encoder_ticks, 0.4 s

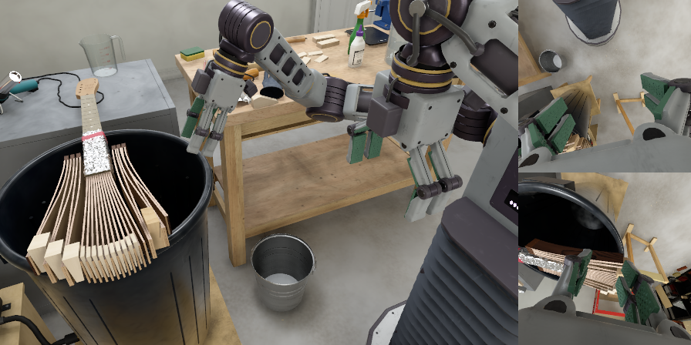R joints 77 47 -37 88 62 -106 27, 683 -370 1154, 47 2 -88, 5 100 5, 52. L joints 117 12 -76 72 112 -116 69, 507 -28 1245, 0 0 -100, 0 100 0, 112. Torso joints 252. Camera 817 255 1572, -30 -72 -63, -92 39 0
2929,2583,1625,3044,2757,837,2361,52,3384,2179,1188,2872,3319,734,2838,112,252

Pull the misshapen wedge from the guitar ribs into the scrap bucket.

3021,2417,1549,2817,2654,889,2328,52,3384,2179,1188,2873,3320,734,2839,112,252
